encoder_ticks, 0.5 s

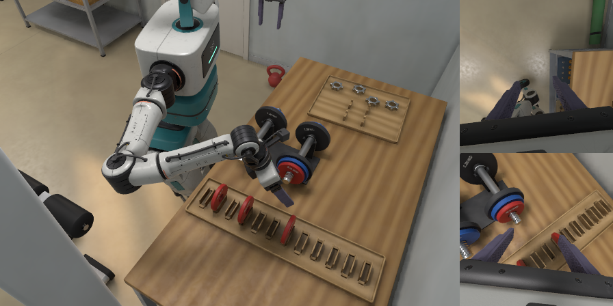R joints 89 87 -76 112 98 -76 -4, 457 -384 148, 38 23 -90, 50 -87 -1, 103. L joints 103 103 -79 119 -80 112 -82, 269 481 158, 0 0 -100, 98 -17 0, 75. Torso joints 334. Base. Camera 470 -989 988, -17 63 -76, 97 25 -1
3064,3037,1186,3318,3160,1180,1997,103,3218,3220,1152,3406,1133,3322,1114,75,334,0,0,2048

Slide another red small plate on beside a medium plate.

3056,3059,1197,3365,3057,1162,2258,103,3217,3219,1152,3406,1133,3322,1114,75,334,0,0,2048
